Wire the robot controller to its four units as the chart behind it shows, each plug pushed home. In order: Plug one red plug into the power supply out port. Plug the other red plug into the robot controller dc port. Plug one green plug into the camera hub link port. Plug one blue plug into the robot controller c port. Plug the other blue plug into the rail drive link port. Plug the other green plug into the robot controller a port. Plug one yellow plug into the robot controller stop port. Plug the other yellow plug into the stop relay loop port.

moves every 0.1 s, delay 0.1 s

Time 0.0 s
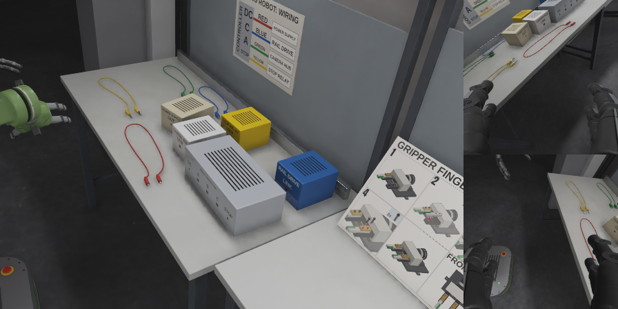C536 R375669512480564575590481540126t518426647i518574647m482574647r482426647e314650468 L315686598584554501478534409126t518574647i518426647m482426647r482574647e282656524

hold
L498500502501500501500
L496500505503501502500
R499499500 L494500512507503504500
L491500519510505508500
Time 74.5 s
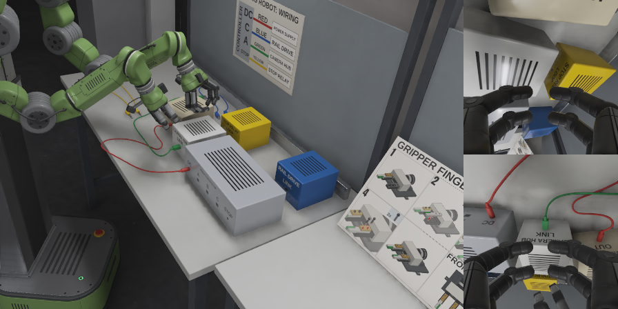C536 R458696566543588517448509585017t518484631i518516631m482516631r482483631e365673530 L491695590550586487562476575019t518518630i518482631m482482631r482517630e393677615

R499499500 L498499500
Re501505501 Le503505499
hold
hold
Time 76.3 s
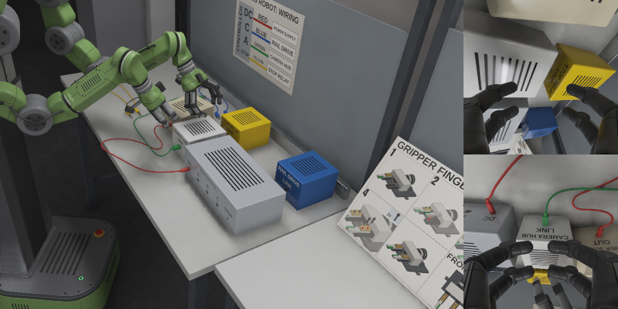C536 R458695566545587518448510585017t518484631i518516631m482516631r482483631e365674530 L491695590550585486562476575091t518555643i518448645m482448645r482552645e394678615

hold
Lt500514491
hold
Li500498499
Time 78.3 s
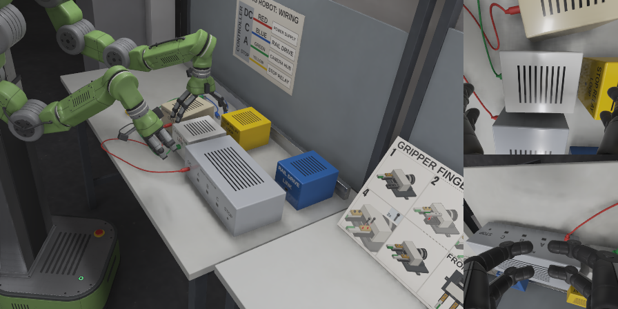C536 R462694520549587499453527584017t518484631i518516631m482516631r482483631e364676525 L483696581500600500586500552126t518593634i518407635m482408635r482591635e414656605

hold
L498502500
L498507500
L499515500
L499523501500499500500
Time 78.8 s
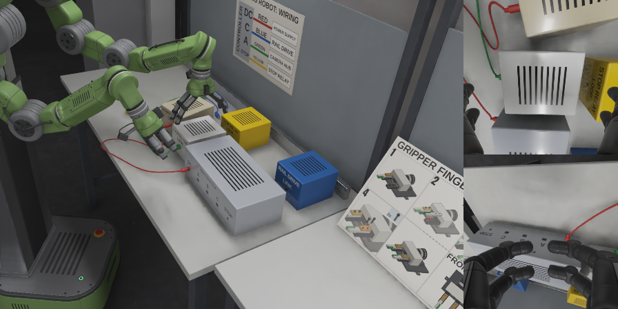C536 R462694519549587499453528584017t518484631i518516631m482516631r482483631e364676525 L483698581500600500586500552126t518593634i518407635m482408634r482591635e413657605

L499527501
L499528501
L499523501
L499516501
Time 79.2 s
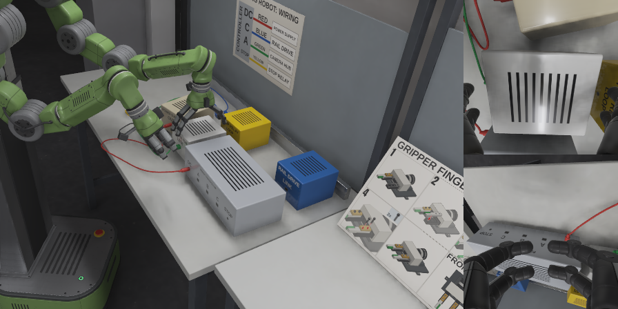C536 R462694519549587499453528584017t518484631i518516631m482516631r482483631e364676525 L483710581499600500585501553126t518593634i518407635m482408634r482591635e412662606

L499509500
hold
L498500501
L498500501
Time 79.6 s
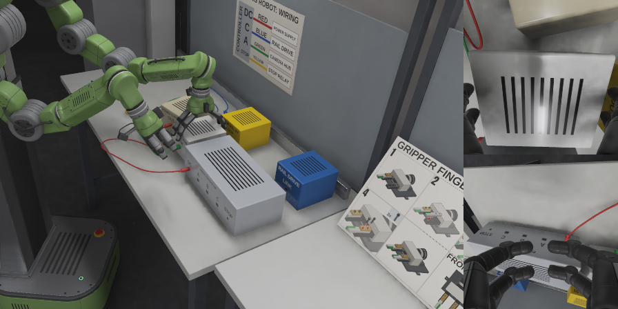C536 R462694519549587499453528584017t518484631i518516631m482516631r482483631e364676525 L483714581500600500585500552126t518593634i518407635m482408634r482591635e411665606

Lt500494505i500505503m500506505r500495504
Lt500488508i500510507m500511508r500489508
Lt500487509i500511507m500512509r500489508
Lt500488507i500512508m500513508r500489507
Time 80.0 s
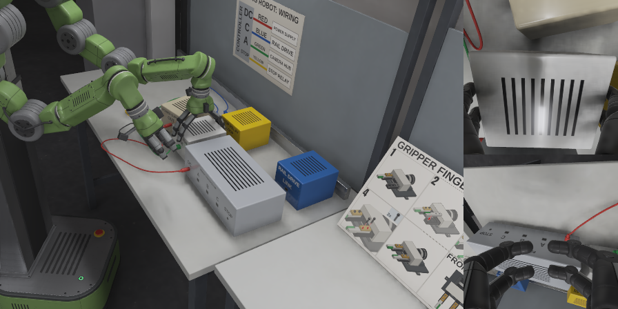C536 R462694519549587499453528584017t518484631i518516631m482516631r482483631e364676525 L483714581500600500585500553126t518584641i518414639m482413639r482586640e411665606

Lt500498501i500507503m500510504r500493503
Lt500497501i500508503m500512505r500492503
L497501499r500493503
L494500497i500506503m500508504
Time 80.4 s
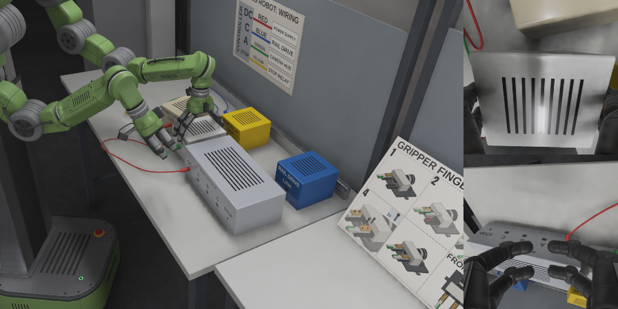C536 R462694519549587499453528584017t518484631i518516631m482516631r482483631e364676525 L483714581500600500585500553126t518584640i518416640m482416640r482585640e411665606

L489500495t500495502i500504502r500492504
L484500491t500494503m500507503r500489505
L480500489t500492503i500505502m500508503r500487506
L479500488t500491504i500506503m500509504r500485507
